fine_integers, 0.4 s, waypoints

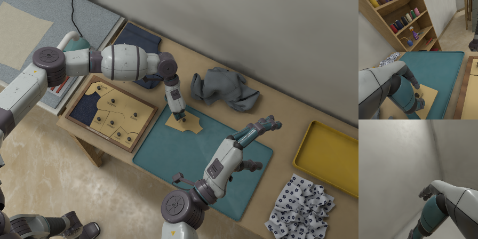R 722 -220 1575, 94 -15 -31, 34 39 85, 119, tips 21 -14 152, 30 130 154, 6 130 154. L 723 207 884, 0 -1 -100, 8 100 -1, 16, tips 21 -32 153, 23 -84 155, 9 -55 93. Camera 395 -351 2489, 19 30 -93, 86 -52 1
72203,-22007,157493,11496,15564,6440,11900,2133,-1357,15191,2991,12967,15357,577,13033,15449,72340,20684,88397,-1248,-31347,184,1640,2142,-3239,15300,2296,-8385,15482,894,-5452,9301

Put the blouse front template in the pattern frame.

72077,-22039,157555,11476,15562,6472,11900,2126,-1344,15195,2996,12954,15362,572,13023,15453,75346,17280,85600,-2749,-31263,68,1638,2139,-3210,15304,2301,-8395,15437,892,-5457,9317
